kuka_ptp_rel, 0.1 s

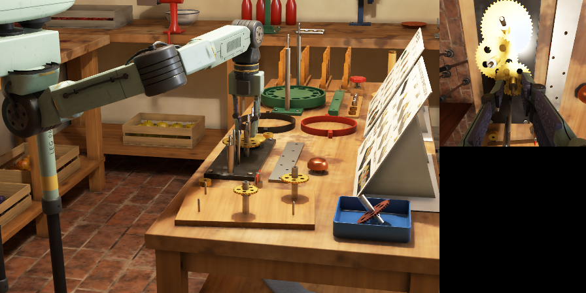R joints -3 109 -86 92 -71 93 -14, 556 414 91, -1 0 -100, 94 35 -1, 28. Torso joints 588. Base. Camera 1512 -1152 603, -53 80 -29, 84 55 -1

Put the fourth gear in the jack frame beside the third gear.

PTP_REL {A1 0.22, A2 0.89, A3 0.91, A4 -1.16, A5 0.83, A6 1.24, A7 -0.88}
